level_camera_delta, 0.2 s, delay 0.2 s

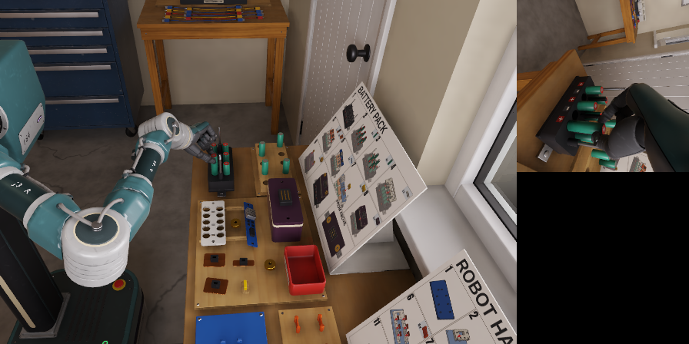R -110 665 829, 59 80 8, -9 -3 100, 3, tips 15 35 124, 15 62 125, 6 45 63, -10 43 56, -22 41 51. Camera 758, 2 65 76, 100 -2 0

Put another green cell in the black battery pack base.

R499508500500500500497t502516495i502485495m500500501r500500500l500500500
